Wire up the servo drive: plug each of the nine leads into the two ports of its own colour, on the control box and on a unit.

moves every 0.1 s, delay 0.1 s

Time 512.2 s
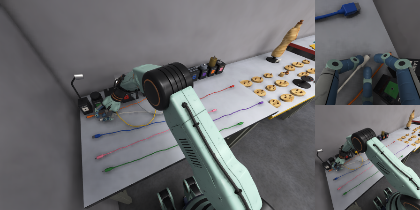C548 R422644355436573474433466566023t500483646i520512647m485509647e506553313

hold
hold
hold
R499501500500500499500
R499501500501499498500
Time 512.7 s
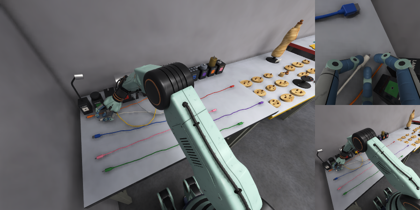C548 R422644355435571473434465567023t500483646i520512647m485509647e507553313

R498501499501499497500
R498501498502500496500
R499501498502500497500
R499500499501499498500
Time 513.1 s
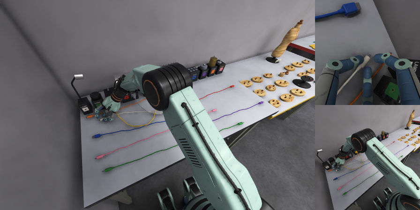C548 R421645355438574474432466566023t500483646i520512647m485509647e506553312

R500500500
hold
hold
R500500500t500504500m503498500
hold
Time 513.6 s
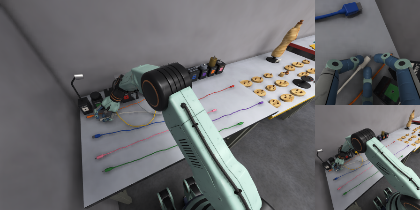C548 R421645355439575474431467565023t500483646i520512647m485509647e505553312

Rm503498500
Rt500501500
Rm502499499
Rm503498499
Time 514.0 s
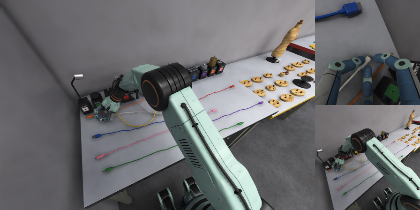C548 R421645355439575474431467565019t500486647i520512647m487507647e505553312

Rt500501500m504498499
Rt500502500m504497499
hold
Rt500503499m501497499
